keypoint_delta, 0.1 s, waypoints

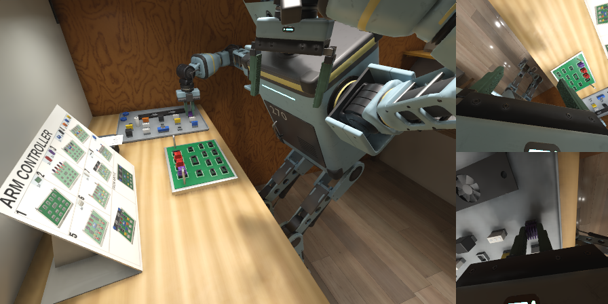R -201 462 1099, 0 100 0, 95 0 32, 21. L 105 133 405, 0 100 0, -85 0 53, 110. Base. Camera 1293, 0 54 84, 100 0 0

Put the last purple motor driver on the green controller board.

R497462495510501504493500498 L500500501 B500500500
